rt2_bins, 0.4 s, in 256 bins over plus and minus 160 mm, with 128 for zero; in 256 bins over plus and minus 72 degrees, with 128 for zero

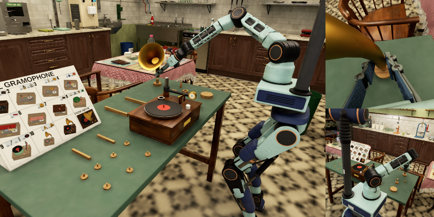R 786 -73 94, 72 10 -69, 14 -99 0, 28. Base. Camera -4 1244 530, 45 -79 -42, -86 -50 3

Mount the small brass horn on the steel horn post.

0 129 128 131 128 128 128 254 128 128 128
